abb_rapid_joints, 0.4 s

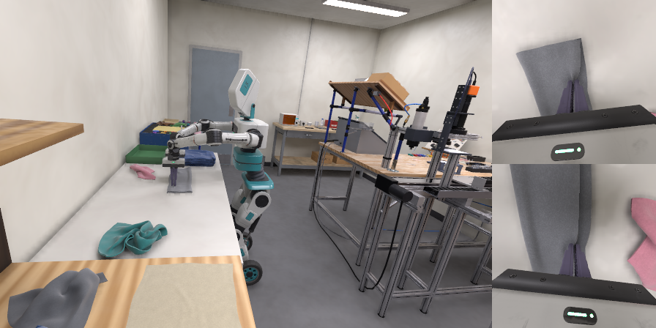R joints 90 2 -104 56 -81 78 -31, 553 -7 839, 0 0 -100, 99 -11 0, 5. L joints 98 34 -114 79 101 -72 -48, 541 222 841, 0 0 -100, 100 0 0, 5. Torso joints 333. Base. Camera 397 1733 1455, -19 -94 -29, -98 17 9
T_ROB_R: MoveAbsJ [90.4,1.7,-104.4,55.6,-81.3,78.2,-30.9], vmax, fine, tool0;
T_ROB_R: g_MoveTo 4.6;
T_ROB_L: MoveAbsJ [98.2,33.9,-114.5,78.9,101.2,-72.2,-48.3], vmax, fine, tool0;
T_ROB_L: g_MoveTo 4.5;
Set_torso [333.4];
Set_base [0.0,0.0,0.0];

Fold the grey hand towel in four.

T_ROB_R: MoveAbsJ [90.5,1.9,-104.4,56.0,-81.3,78.3,-30.7], vmax, fine, tool0;
T_ROB_R: g_MoveTo 6.2;
T_ROB_L: MoveAbsJ [98.3,34.1,-114.4,79.2,101.2,-72.2,-48.2], vmax, fine, tool0;
T_ROB_L: g_MoveTo 4.2;
Set_base [0.1,0.0,0.0];
